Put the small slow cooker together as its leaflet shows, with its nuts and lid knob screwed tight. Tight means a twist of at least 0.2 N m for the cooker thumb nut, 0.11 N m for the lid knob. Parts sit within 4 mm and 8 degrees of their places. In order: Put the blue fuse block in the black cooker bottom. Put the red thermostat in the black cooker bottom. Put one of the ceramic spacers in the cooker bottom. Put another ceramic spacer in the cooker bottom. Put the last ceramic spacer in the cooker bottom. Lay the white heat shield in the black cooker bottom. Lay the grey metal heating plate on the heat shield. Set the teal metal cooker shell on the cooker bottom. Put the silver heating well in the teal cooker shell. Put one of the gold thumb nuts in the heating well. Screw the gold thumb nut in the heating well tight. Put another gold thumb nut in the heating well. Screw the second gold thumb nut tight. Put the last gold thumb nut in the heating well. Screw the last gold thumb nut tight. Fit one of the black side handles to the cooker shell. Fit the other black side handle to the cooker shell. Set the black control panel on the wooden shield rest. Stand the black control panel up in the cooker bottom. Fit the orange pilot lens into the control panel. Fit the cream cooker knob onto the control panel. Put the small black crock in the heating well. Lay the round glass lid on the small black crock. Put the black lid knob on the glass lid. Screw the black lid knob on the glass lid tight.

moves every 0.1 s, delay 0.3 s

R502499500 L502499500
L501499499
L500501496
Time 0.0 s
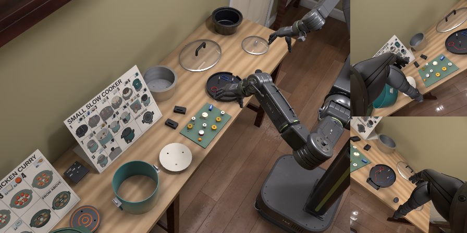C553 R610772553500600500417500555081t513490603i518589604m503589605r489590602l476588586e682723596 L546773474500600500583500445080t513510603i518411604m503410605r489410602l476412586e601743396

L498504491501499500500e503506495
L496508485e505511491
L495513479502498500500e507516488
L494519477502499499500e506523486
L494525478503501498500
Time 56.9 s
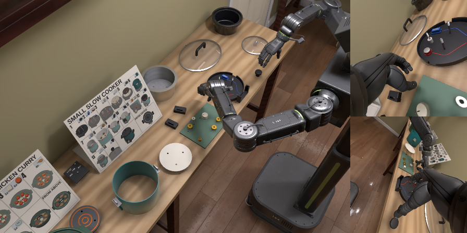C553 R607802560500600500417500444081t513490603i518589604m503590605r489590602l476588586e682770621 L528832525500600501541501409027t512481604i520441605m505440605r492466555l482467550e559779432

L479502456500474500500e511494477
L481506459499475500500
L486512469499480500500
L490517479499485500500
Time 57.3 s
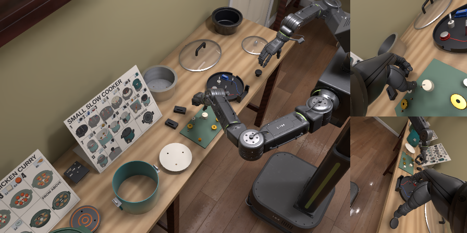C553 R607802560500600500417500444081t513490603i518589604m503590605r489590602l476588586e682770621 L520832510501600501565500424027t512481604i520441605m505440605r492466555l482467550e563778423

L495515489
hold
L501504498
hold
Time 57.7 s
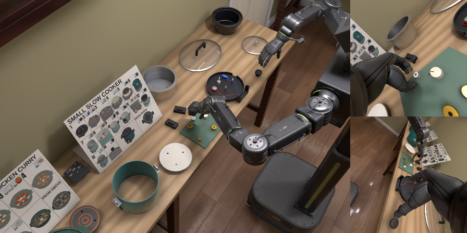C553 R607802560500600500417500444081t513490603i518589604m503590605r489590602l476588586e682770621 L516836502501600500579500438027t512481604i520441605m505440605r492466555l482467550e565778420

hold
hold
L501499500
hold
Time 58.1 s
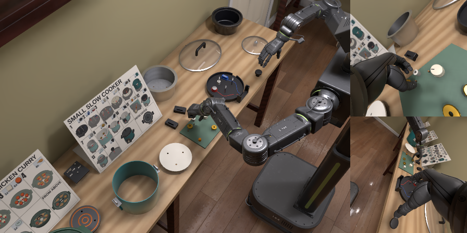C553 R607802560500600500417500444081t513490603i518589604m503590605r489590602l476588586e682770621 L516837502501600500579499439027t512481604i520441605m505440605r492466555l482467550e565779420

L501499501
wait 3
L497503506500499501500
L494508512
L493514513
L494517511
L497517506
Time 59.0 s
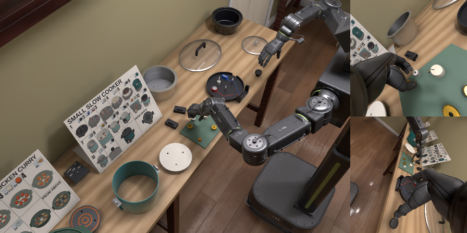C553 R607802560500600500417500444081t513490603i518589604m503590605r489590602l476588586e682770621 L515838503500600500579500439027t512481604i520441605m505440605r492466555l482467550e564779421

L499515503
L500510500
L501505500
hold
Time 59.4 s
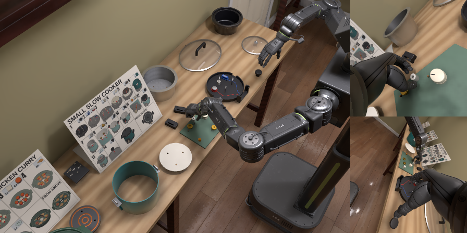C553 R607802560500600500417500444081t513490603i518589604m503590605r489590602l476588586e682770621 L513843506500600500580500439027t512481604i520441605m505440605r492466555l482467550e562782425

hold
hold
Lt501498500i500501500m500503500
Lt501492500i500507500m500505500
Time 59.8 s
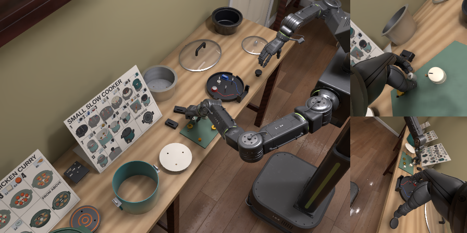C553 R607802560500600500417500444081t513490603i518589604m503590605r489590602l476588586e682770621 L513845506500600500580500439027t512481604i520441605m505440605r492466555l482467550e562782425

Lt500490500i500509500m500505500
Lt500496500i500504500m500505500
Lt500497500i500504500m500505500
Li500501500m500501500
Lt501493498i499503499m500502498r500500499l500500499
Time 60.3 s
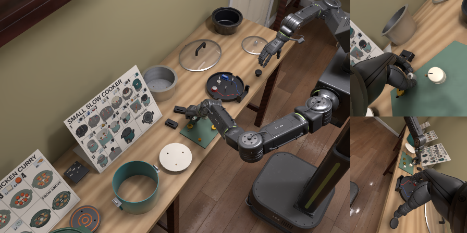C553 R607802560500600500417500444081t513490603i518589604m503590605r489590602l476588586e682770621 L513845506500600500580500439015t513474604i520448605m505445605r492466555l482467550e562782425

Lt501489496i499504498m500503497r500500497l501500498
Lt501489496m500504497
Lt501490497i499505499m499505499l501500498
Lr500500498l500500498
